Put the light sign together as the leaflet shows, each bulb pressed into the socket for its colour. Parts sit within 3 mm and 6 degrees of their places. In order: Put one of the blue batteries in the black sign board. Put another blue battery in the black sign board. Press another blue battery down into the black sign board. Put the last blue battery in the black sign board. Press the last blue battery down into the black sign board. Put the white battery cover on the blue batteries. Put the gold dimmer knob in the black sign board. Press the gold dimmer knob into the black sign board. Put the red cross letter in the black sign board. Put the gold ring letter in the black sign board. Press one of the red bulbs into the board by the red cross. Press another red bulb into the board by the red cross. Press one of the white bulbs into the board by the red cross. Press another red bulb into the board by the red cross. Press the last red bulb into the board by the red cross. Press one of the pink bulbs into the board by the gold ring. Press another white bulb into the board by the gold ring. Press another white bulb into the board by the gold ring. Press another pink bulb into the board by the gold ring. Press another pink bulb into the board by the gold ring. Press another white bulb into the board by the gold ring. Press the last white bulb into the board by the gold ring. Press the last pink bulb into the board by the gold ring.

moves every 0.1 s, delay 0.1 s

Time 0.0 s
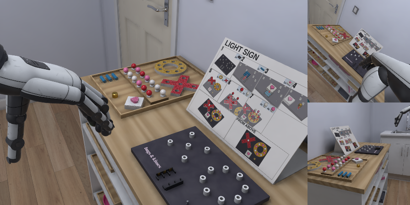C534 R456592360500600501578500563136t521485675i530648677m506649678r482650673l460647646e334506359

hold
B504501500
B514503500
B527506500
B539509500
B549511500
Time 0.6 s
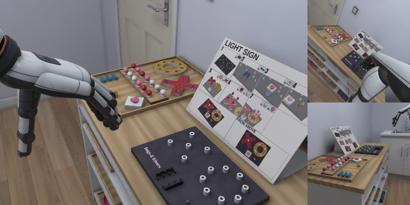C534 R461592366500600501578499563136t521485675i530648677m506649678r482650673l460647646e338506364

B555512500
B559513499
B559514499
B555513500
B549511500
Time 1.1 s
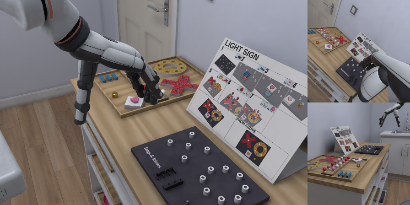C534 R482592391499600501578500563136t521485675i530648677m506649678r482650673l460647646e358506388

B540509500
B528506500
B515503500
hold
hold
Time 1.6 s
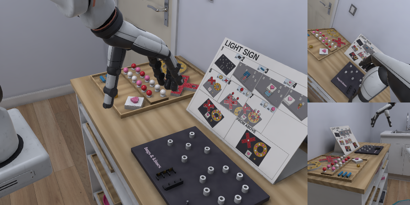C534 R492592404499600500578500563136t521485675i530648677m506649678r482650673l460647646e370506403

hold
hold
hold
R500503500e500504500
R500510500e500511500
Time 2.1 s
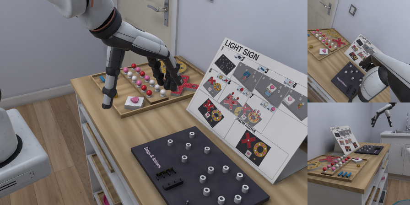C534 R492592403500600501578500563136t521485675i530648677m506649678r482650673l460647646e370506403

R500518500e500518500
R500523500e500521500
R500527500e501521500
R500524500e501520500
R500521500e500520500
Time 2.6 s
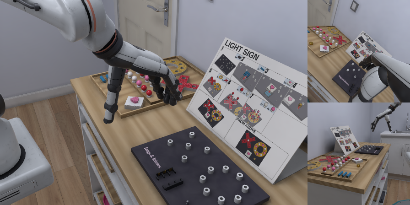C534 R492604403499600501578500563136t521485675i530648677m506649678r482650673l460647646e370515403

R500518500e499520500
R500519500e499520500
R500519500e499520500
R500519500e500520500
R500520500e500521500
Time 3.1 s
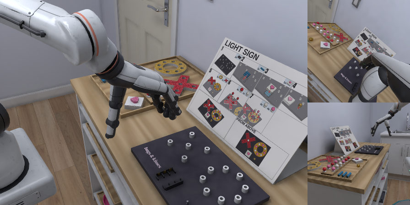C534 R492615403500600501578500563136t521485675i530648677m506649678r482650673l460647646e371526403

R500519500e499521500
R500513500e498521501
R500506500
hold
hold
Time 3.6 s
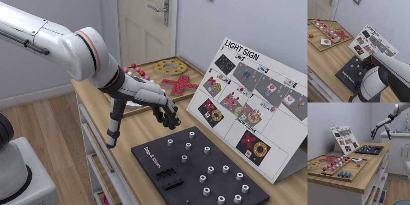C534 R492622403500600501578500563136t521485675i530648677m506649678r482650673l460647646e370536403

hold
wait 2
Ri499500500m500495500
Ri496500500m500466495r500478502l501493503
Ri494500500m501428470r501439488l503462509
Ri493500499m502429443r503413448l509419487
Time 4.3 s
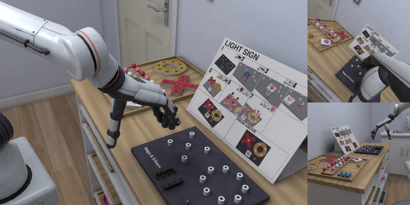C534 R492622403500600501578500563136t521485675i528648677m506637677r482644674l461645647e370536403

Rm503457441r503437426l509419447
Rm502485466r502475440l505455435
Rm501496488r501498473l501492456
Rm500498492
Rt500501500i499500500m500499494r500500498l501502495
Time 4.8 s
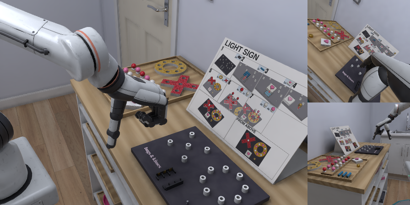C534 R492622403500600501578500563097t521484675i522643678m509563611r485557596l469554590e370536403

R502501508t500507501i500494500
R505502519500501500500t500512501i500490500
R508504531500502500500t500515501i500489500
R510505540500502500500t500513500i500490499
R509506546500502499500t500513500i500489500
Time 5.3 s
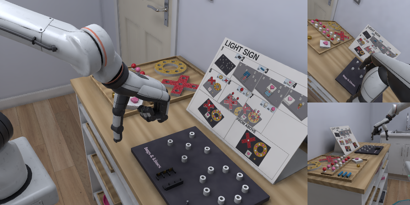C534 R494623411499600501579500561079t522497677i521633678m509562606r486557594l470556585e370536401

R506506549501502499500t500513500i500489500
R501505550501503499500t500512500i500487499
R498504550501503499500t500511500i500488494
R494504550501502498500t500509496i501488486
R492505551501502498500t500509489i502488480
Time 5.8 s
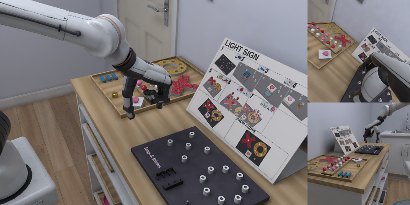C534 R496626437498600499582502558049t522517677i521612676m509562606r486557594l470556585e374535395

R489505549502503499500t501510483i502490486
R488504548t500505488i502490493
R486504547502502499500t500504490i501491499
R484504546501503500500t501508494i500495500
R483504542501502500500t502511496i500496500
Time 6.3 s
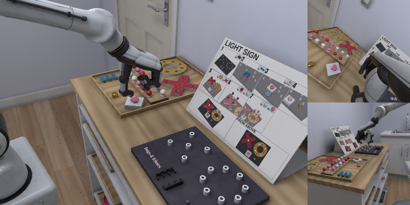C534 R490629463499600500584500554026t522530659i524594656m509561605r486557594l470556585e379534391

R484504536501501500500t502510498i500498500
R486503526502501500500
R489502518502501500500t500498498i501495498m500501499r500501499l500500499
R494501509t499497500i500499500m500501500
R498500503t500502500
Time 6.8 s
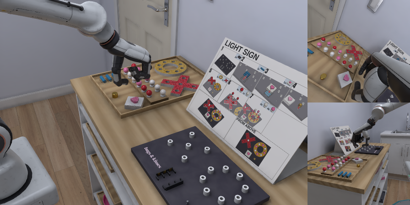C534 R482631481500600500586500551013t524541654i525590656m509562605r486557594l470556585e384534392

Rt501507499i501495498m500500499r500500498l501500498
Rt501503500i500501500m500500501r500500501l501500500
R500500499500500500500t500500501r500500501
Ri499503501
R498500502
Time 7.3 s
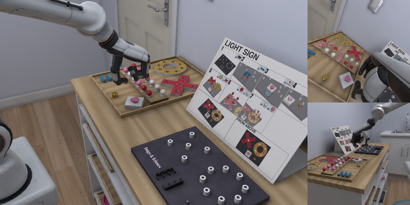C534 R481631482500600501586500551011t525543654i525590656m509562605r486557594l470556584e384534392

R493500510
R486500519
R481501528
R477502535
R475504538
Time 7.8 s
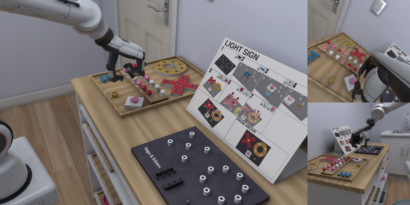C534 R476631490500600501586500551012t524543655i525590656m509562606r486557594l470556584e386534394

R476504539
R476505538
R476505537
R476507536
R476509536
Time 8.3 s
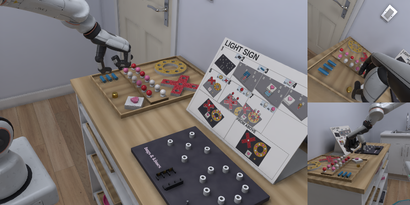C534 R462634511500600500586500550012t524543655i525590656m509562606r486557594l470556584e392534403

R475510536
R475509536
R479509531
R484507524
R488505518
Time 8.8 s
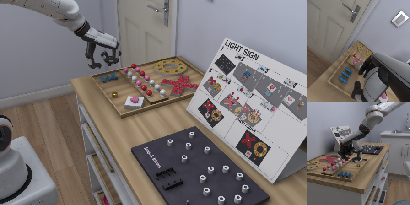C534 R449639530500600500586500551012t524543655i525590656m509562606r486557594l470556584e395536418

R492503511
R496501504
hold
hold
hold
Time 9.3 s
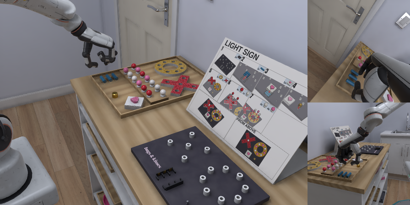C534 R445641536500600500586500551012t524543655i525590656m509562606r486557594l470556584e396537422

hold
R500498498
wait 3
Ri500501502
Rt500493509i498510512
R501499498t499475520i496530521
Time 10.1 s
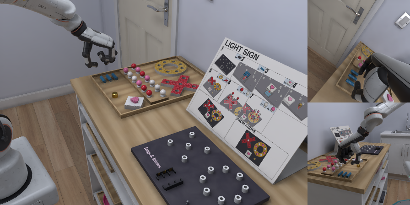C534 R445641536500600501586500551012t524543655i525591657m509562606r486557594l470556584e396537422

Rt498456520i496542517
R500499499t499459511i499542505
Rt498468500i501524499
Ri502512498
Ri501503499
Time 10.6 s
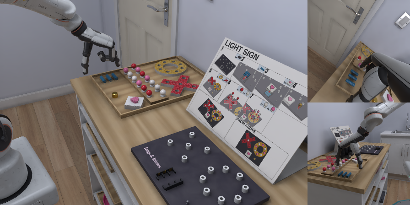C534 R445641536500600501586500551090t523492677i521645677m509562606r486557594l470556584e396537422

hold
hold
Rt500507502i500491502
Rt500513501i500486502
R500500499t500516501i500483501
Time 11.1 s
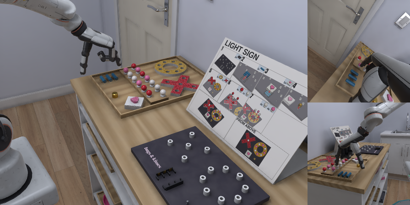C534 R445641536500600501586500551097t521486676i522646677m509562606r486557594l470556584e396537422

R500501500t500511500i500487500
R501501500500501500500t500511500i500488500
R501500500t500512500i500487500
R500500500t500512500i500487500
R500500500t500511500i500488500
